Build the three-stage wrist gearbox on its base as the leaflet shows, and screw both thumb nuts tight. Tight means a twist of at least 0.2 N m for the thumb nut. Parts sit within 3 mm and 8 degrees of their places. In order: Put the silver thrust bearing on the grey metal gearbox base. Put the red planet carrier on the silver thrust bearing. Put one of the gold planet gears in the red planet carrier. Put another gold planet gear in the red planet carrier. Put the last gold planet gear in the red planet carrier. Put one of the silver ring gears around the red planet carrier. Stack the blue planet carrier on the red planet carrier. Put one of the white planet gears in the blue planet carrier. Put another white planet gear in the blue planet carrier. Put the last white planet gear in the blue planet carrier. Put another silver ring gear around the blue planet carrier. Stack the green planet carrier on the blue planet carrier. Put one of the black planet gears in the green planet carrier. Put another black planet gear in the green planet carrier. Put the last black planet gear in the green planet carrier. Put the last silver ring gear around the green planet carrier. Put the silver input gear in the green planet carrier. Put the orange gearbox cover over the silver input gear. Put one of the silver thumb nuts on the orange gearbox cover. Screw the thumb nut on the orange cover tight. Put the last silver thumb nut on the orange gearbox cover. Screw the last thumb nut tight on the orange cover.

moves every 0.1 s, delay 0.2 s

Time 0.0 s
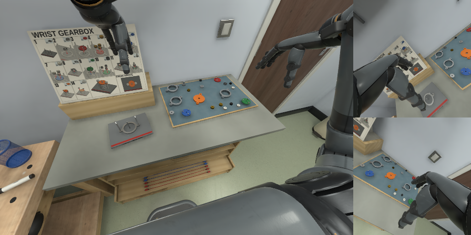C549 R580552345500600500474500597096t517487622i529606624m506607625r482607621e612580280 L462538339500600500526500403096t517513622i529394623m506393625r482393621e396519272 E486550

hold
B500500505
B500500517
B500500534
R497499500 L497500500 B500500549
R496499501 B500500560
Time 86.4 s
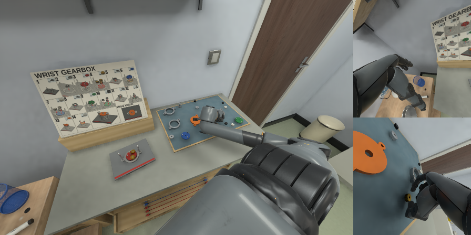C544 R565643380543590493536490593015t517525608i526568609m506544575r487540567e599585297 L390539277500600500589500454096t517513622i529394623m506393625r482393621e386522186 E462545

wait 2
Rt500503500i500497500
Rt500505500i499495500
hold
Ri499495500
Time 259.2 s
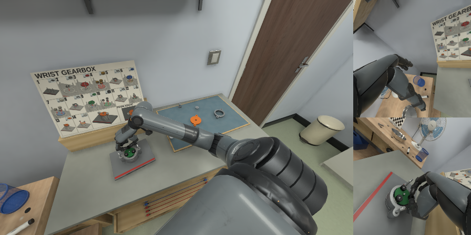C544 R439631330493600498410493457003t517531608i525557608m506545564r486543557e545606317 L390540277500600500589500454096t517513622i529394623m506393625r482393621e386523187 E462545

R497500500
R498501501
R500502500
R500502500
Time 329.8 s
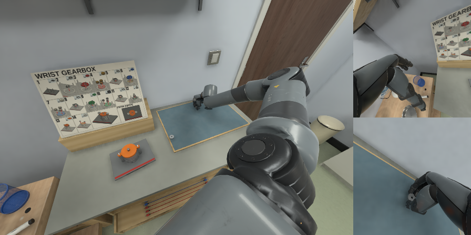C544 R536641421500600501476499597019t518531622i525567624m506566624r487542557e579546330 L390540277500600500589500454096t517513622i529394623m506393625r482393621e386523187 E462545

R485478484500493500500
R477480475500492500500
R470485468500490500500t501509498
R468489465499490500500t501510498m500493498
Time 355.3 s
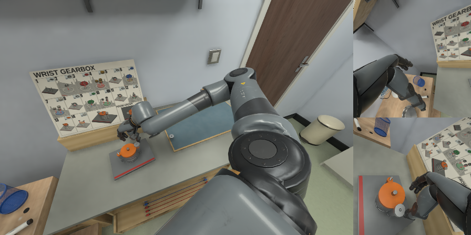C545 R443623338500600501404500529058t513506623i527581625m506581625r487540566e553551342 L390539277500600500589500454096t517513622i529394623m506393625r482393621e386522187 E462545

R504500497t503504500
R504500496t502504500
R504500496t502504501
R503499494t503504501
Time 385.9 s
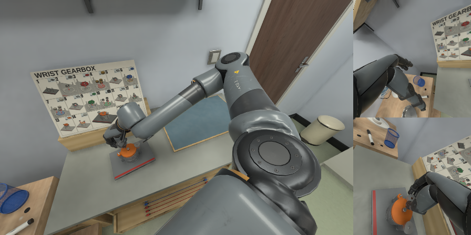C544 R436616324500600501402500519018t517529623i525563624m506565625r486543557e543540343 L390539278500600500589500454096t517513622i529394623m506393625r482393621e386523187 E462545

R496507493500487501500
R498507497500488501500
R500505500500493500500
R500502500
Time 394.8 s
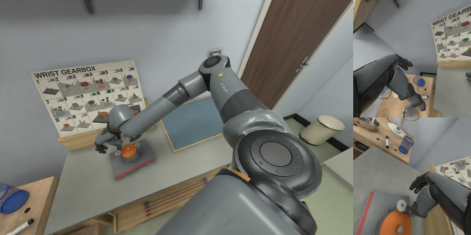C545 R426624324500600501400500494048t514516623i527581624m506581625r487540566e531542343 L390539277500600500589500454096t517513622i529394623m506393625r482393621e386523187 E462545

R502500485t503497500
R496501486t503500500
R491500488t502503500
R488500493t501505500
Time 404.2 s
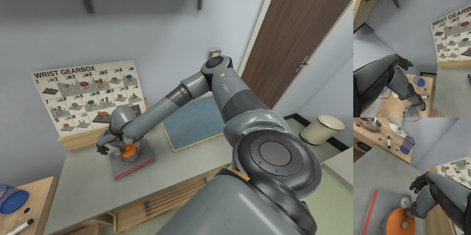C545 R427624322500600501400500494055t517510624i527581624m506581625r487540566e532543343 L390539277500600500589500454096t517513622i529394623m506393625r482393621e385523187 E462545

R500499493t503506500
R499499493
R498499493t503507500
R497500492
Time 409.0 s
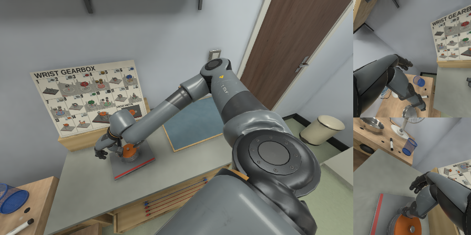C544 R427624317500600501400500494054t519511624i527581624m506581625r487540566e532545344 L390539277500600500589500454096t517513622i529394623m506393625r482393621e385523187 E462545

R493499498t498506500
R494500499t497503500
R495501501t497501500
R495500502t497499500
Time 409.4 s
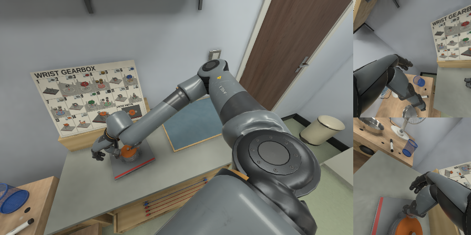C544 R425624315500600501400500494047t520517624i527581624m506581625r487540566e530545343 L390539277500600500589500454096t517513622i529394623m506393625r482393621e386523187 E462545

R494500503t497499500
R495500504t497498500
R495500506t496498500
R496500507t495498499
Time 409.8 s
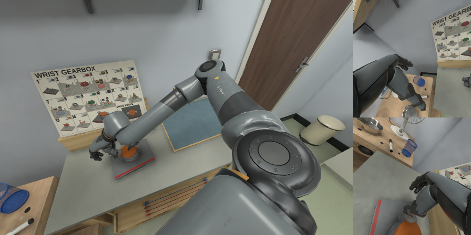C544 R423624315500600501400500494048t519516624i527581624m506581625r487540566e527546343 L390539278500600500589500454096t517513622i529394623m506393625r482393621e385523187 E462545

R497500508t494498499
R498500509t494497499
R500500509t494495500
R501501509t494493500
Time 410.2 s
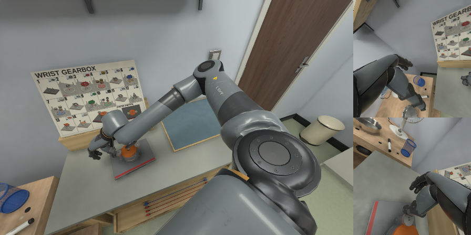C544 R421624317500600501400500494048t519517623i527581624m506581625r487540566e527546343 L390539278500600500589500454096t517513622i529394623m506393625r482393621e386523187 E462545

R502501509t495492500
R504502508t496491500
R504502508t497490500
R505502507t499489500
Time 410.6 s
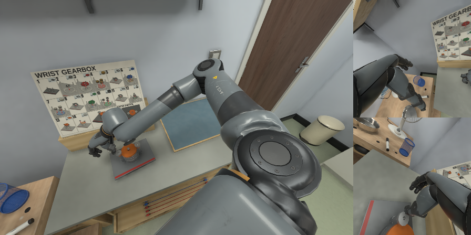C544 R420623320500600501400500494047t515517623i527581624m506581625r487540566e526545343 L390539278500600500589500454096t517513622i529394623m506393625r482393621e386523187 E462545

R506501506t500489500
R506501504t501490500
R506501502t502491500e503497500
R507501502t503493500e504495500
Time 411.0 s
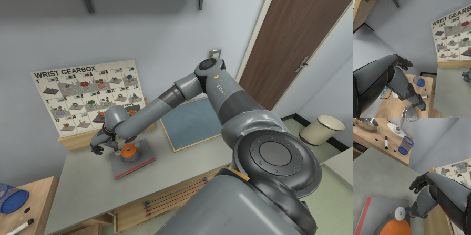C544 R421624323500600501400500494051t513513623i527581624m506581625r487540566e528544343 L390539277500600500589500454096t517513622i529394623m506393625r482393621e386523187 E462545

R507500502t504496500e505498500
R506500500t504498500e507500501
R506500499t503502500e507500501
R506500499t502503500
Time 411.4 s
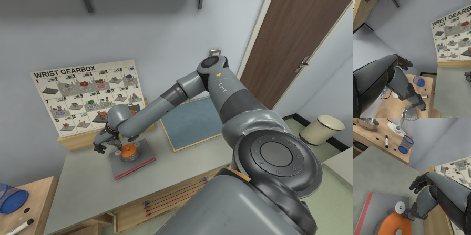C544 R423623324500600501400500494059t515506623i527581624m506581625r487540566e529542343 L390539277500600500589500454096t517513622i529394623m506393625r482393621e386522187 E462545

R505500497t502504500
R504499496t501504500
R504500495t501505501
R503500495
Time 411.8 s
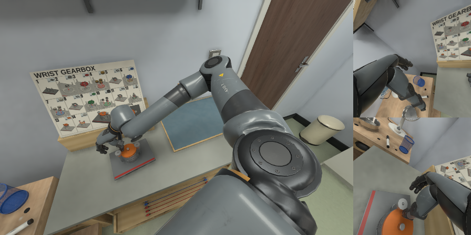C544 R426624323500600501400500494057t517508623i527581624m506581625r487540566e532543343 L390539277500600500589500454096t517513622i529394623m506393625r482393621e386523187 E462545

Rt502504501
Rt503505500
hold
hold
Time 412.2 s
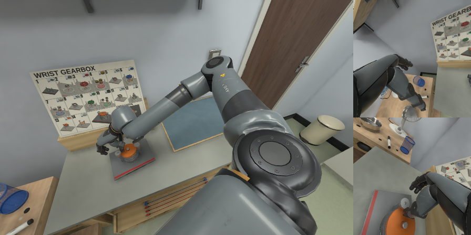C545 R427624322500600501400500494054t516510624i527581624m506581625r487540566e533543343 L390539277500600500589500454096t517513622i529394623m506393625r482393621e385523187 E462545

R503500501t503505500
R506500503t504505500
R506500503
R504500501
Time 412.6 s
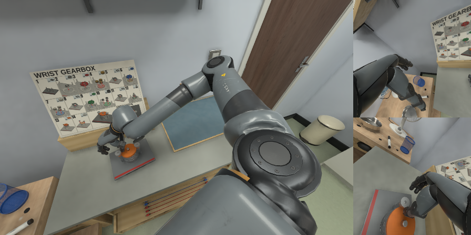C545 R428624323500600501400500494051t517513624i527581624m506581625r487540566e533543343 L390539277500600500589500454096t517513622i529394623m506393625r482393621e386523187 E462545

R505500495t499499500
R505500489t498497500
R503500491
R501500496t498498500
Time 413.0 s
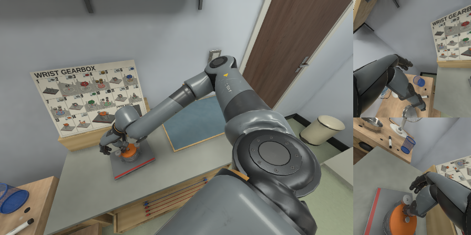C544 R430624322500600501400500494049t519515624i527581624m506581625r487540566e536543344 L390539277500600500589500454096t517513622i529394623m506393625r482393621e386523187 E462545

hold
hold
R504500499t500503500i500498501m500497500
R507499499t500505500i500495501m500495500
R506499499m500495500
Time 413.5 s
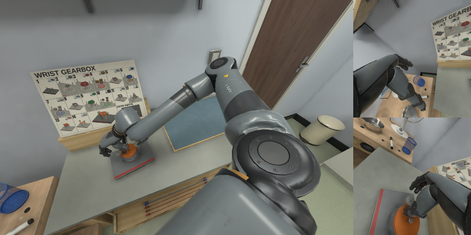C544 R431624320500600501400500494051t517513624i527581624m506581625r487540566e536544344 L390539277500600500589500454096t517513622i529394623m506393625r482393621e386523187 E462545

Rt500504500i499494500m500495500
R500501500t500504500i499494500m500495500
Rt500504500i499493500m500495500
Rt500504500i499493500m500495500
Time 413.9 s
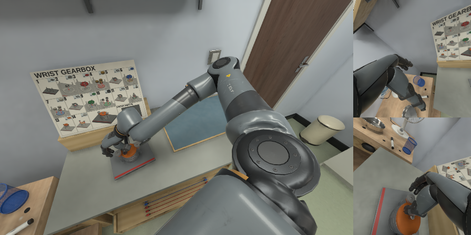C544 R433624320500600501400500494042t517517624i526576625m506576625r487540566e538544344 L390539277500600500589500454096t517513622i529394623m506393625r482393621e385523187 E462545

R500500500500502500500t500505500i499493500m500495500
R500500500500512500500t500505500i499493500m500495500
R500500500500522500500t500505500i499493500m500495500
R500500500500526501500t500505500i500498499m500495500e499516500
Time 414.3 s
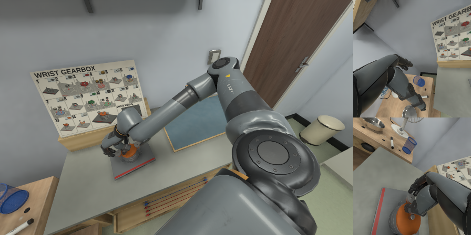C544 R433624320500600501400500495030t517521624i525567625m506570625r487540566e538544344 L390539277500600500589500454096t517513622i529394623m506393625r482393621e386523187 E462545

R500500500500527501500t500505500m500495500
R500500500500527500500t500505500i500499499m500495500
R500499500501527500500t501506499i500494499m500497499
R500500500501527500500t502518494i499488497m500491495r500500498
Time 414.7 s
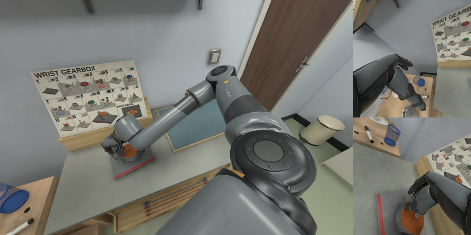C544 R433624320500600501405499531021t517527624i525564625m506564625r487540566e538551344 L390539278500600500589500454096t517513622i529394623m506393625r482393621e386523187 E462545

R500500500500527500500t503530488i499483494m500485492r500500497e481510498
R500500500500527500500t504532486i499482493m500484492
R500499501500527500500t503529488i499483494r500500497
R500499501500527500500t503522492i499487496m500488495r500500497e476509495
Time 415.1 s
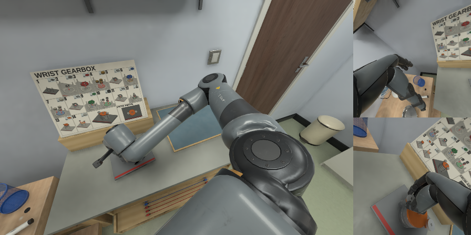C544 R433624320500600501426499567017t517529623i525562625m506563624r487541565e531557343 L390539277500600500589500454096t517513622i529394623m506393625r482393621e386523187 E462545

R500499501501527500500
R500499501501527500500r500500497
R501499501500526500500t503523492
R501499501500526500500e479508492
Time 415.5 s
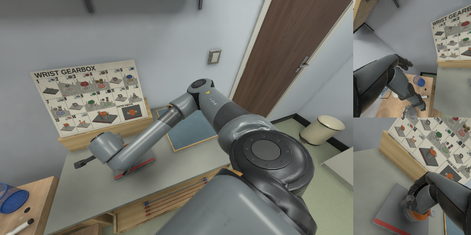C544 R432624320499600501459499591017t516529623i525561625m506563624r487541561e521561341 L390539277500600500589500454096t517513622i529394623m506393625r482393621e386523187 E462545

R501500500500527499500r500501497e476501492
R501500500500527499500e476492493
R501500500500527500500e476486493
R501500500500527500500e478485493
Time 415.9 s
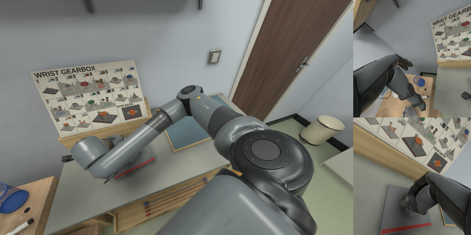C544 R432624320499600501499499600017t516529623i525561625m506563624r487541559e512564337 L390539277500600500589500454096t517513622i529394623m506393625r482393621e386523187 E462545

R501500500500526500500r500501499e479487492
R501500500500526499500e481486492
R501500500499525499500e482485492
R501500500500516500500
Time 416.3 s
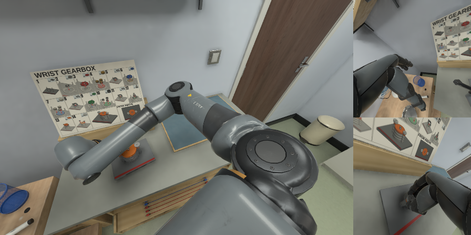C544 R432624320499600502539499592016t516529623i525561625m506563624r487542557e502559334 L390539277500600500589500454096t517513622i529394623m506393625r482393621e386523187 E462545

hold
Rt505525491m500487494
Rt506528490i499486495m500485494
Rt504523492i499489496m500488495
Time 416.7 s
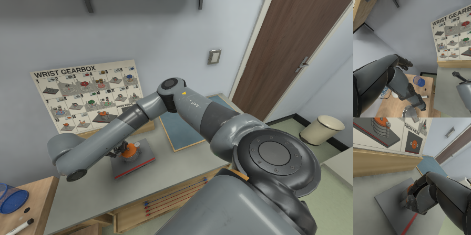C544 R432624320500600502560499580016t515529623i525561625m506563624r486542556e498555332 L390539277500600500589500454096t517513622i529394623m506393625r482393621e386523187 E462545

Rt501508498i500496499m500496499
Rt499499500i500501500m500501500
Rt500499500i500501500m500502500
Rt500499500i500502500m500502500
Rt500498500i500502500m500502500
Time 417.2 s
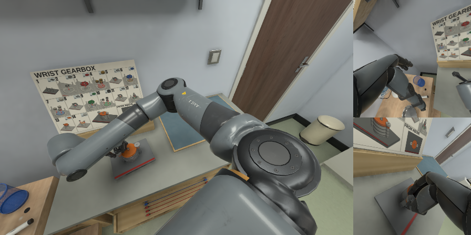C544 R432624320500600502560499580019t515527623i525562625m506564625r486542556e498555332 L390539277500600500589500454096t517513622i529394623m506393625r482393621e386523187 E462545

Rt500495500i501507500m500505500r500499502
Rt501492500i501512500m500509500r500499505
Rt501495500i501509500m500510500r500499505
Rt501498500m500509500r500499505
Ri500500499m500507500r500499505
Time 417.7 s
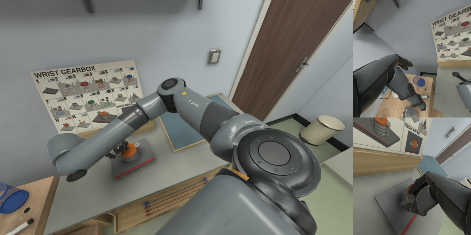C544 R432624320500600502560499580029t515522623i525569625m506568624r487542558e498555332 L390539277500600500589500454096t517513622i529394623m506393625r482393621e386523187 E462545

Ri500499500r500499505
hold
Rm500504501
Rr500500501
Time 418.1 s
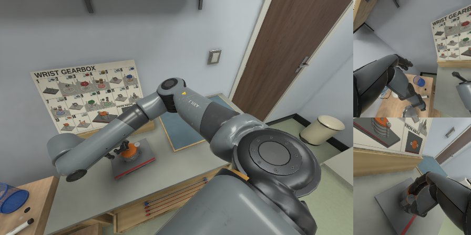C544 R432624320500600502560499580037t516520623i526573624m506574624r487540565e498555332 L390539277500600500589500454096t517513622i529394623m506393625r482393621e386523187 E462545

hold
Rm500503502
R501499500t501497500i500503500m500506502
R501493500m500507502e500489501
R501487501499497500500e503484503
R501490501500479500500t500499500m500502500e510484507
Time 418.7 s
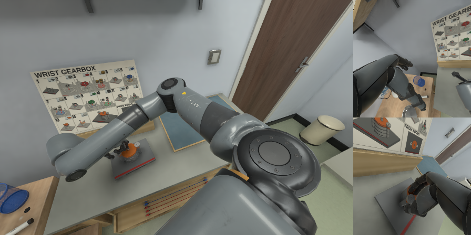C544 R432623320500600502560499580039t517519623i526574625m506576625r487540567e497555332 L390539277500600500589500454096t517513622i529394623m506393625r482393621e386523187 E462545

R500496499500460500500m500497499e518483512
R501499498500452500500m500495499e527483515
R501499499500451500500
R501500499500451500500e536484514
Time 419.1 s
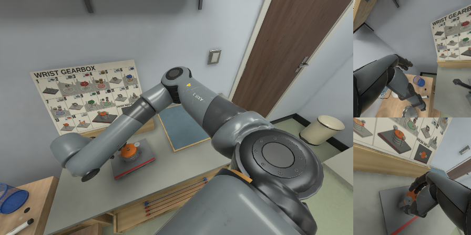C544 R432620320500600501523499597043t517517623i526576625m506579625r487540567e501548335 L390539277500600500589500454096t517513622i529394623m506393625r482393621e386523187 E462545

R501500499500450500500
R500500499499450500500e543487511
R500500499499451500500
R501500500499451500500e538488504
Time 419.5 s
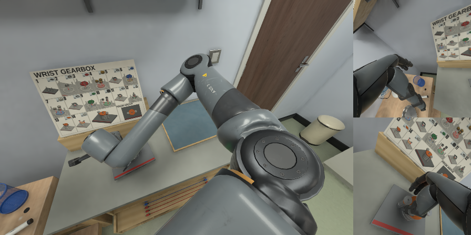C544 R432620320500600502450499587042t517517623i526576625m506576625r487540567e516541340 L390539277500600500589500454096t517513622i529394623m506393625r482393621e386523187 E462545

R502500500499450500500
R501499500499450500500e521481498
R500500501499454500500
R499499502499472501500
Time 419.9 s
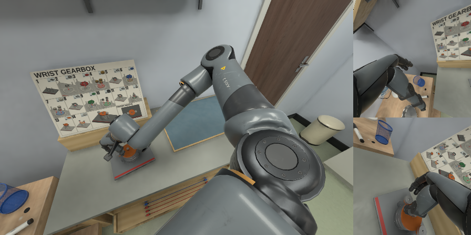C544 R433620319501600502404500529042t517517623i526576625m506576625r487540567e531536343 L390539277500600500589500454096t517513622i529394623m506393625r482393621e385523187 E462545

R499499501499490501500
hold
hold
R500502500i500499500
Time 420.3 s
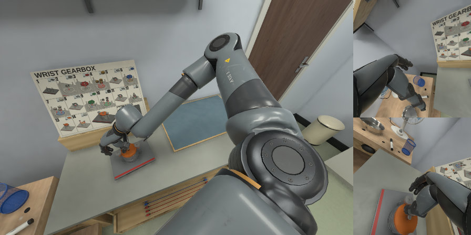C544 R433620320500600501400500494042t517517623i526576625m506576625r487540567e533528341 L390539277500600500589500454096t517513622i529394623m506393625r482393621e386523187 E462545

R499505500t500504499i500497499m500497499r500500499
R499508500t500501500i500499500m500499500r500501500
R500508500m500499500r500500501
R500505501500500501500r500500501
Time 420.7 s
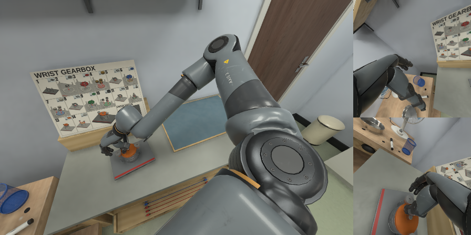C544 R433622319500600501400500494039t517519623i526574624m506575624r487540566e532529341 L390539277500600500589500454096t517513622i529394623m506393625r482393621e386523187 E462545

hold
hold
hold
Rt500503500i500497500m500497500
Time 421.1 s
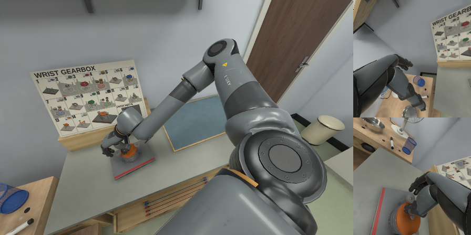C544 R433623320499600501400499494040t517518623i526575625m506575625r487540567e533532342 L390539277500600500589500454096t517513622i529394623m506393625r482393621e386523187 E462545

Rt500505500i499494500m500495500
Rm500495500
Rt500504500i499494500m500495500
Rt500504500i499494500m500495500
Ri499494500m500495500
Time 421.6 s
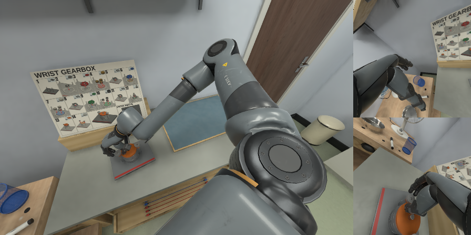C544 R433623320499600501400499494030t517523623i526569625m506570625r487540567e533532342 L390539277500600500589500454096t517513622i529394623m506393625r482393621e386523187 E462545

Rt500504500i499494500m500495500
Rt500504500i500498500m500495500
Rt500504500m500499500
Rt500505499i500494499m500497499r500500499
